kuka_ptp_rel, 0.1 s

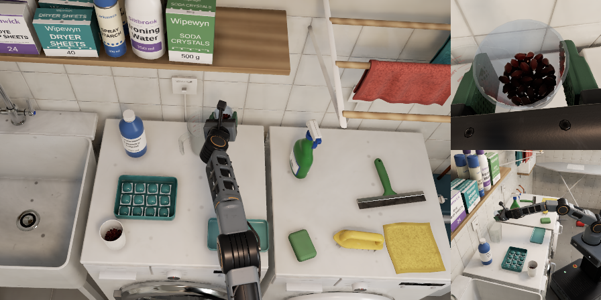R joints 34 56 51 112 -22 62, 666 -480 204, 51 -76 -41, -75 -62 22, 60. Torso joints 487. Camera 111 153 1424, 33 -39 -86, -69 -72 6

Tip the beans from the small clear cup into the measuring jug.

PTP_REL {A1 0.17, A2 0.49, A3 -0.92, A4 1.34, A5 0.17, A6 -1.84}
GRIP(57.0)
